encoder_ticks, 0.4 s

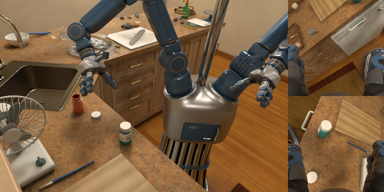R joints 69 0 3 108 41 73 -60, 299 -462 207, 59 46 -67, 78 -52 34, 115, tips 0 -72 116, 15 70 117, -15 70 117. L joints -45 -22 -30 145 16 23 4, 318 66 240, 43 -66 -62, -90 -28 -33, 115, tips 0 72 116, 15 -71 117, -15 -71 117. Torso joints 181. Camera 921 -298 641, -80 0 -60, -5 100 6
2832,2053,2084,3272,2509,2875,1366,115,0,-72,116,15,70,117,-15,70,117,1532,1796,1708,3702,2231,2306,2096,115,0,72,116,15,-71,117,-15,-71,117,181

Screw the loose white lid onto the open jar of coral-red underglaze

2830,2047,2083,3267,2508,2881,1375,115,0,-72,116,15,70,117,-15,70,117,1540,1793,1721,3693,2222,2317,2112,115,0,72,116,15,-71,117,-15,-71,117,139
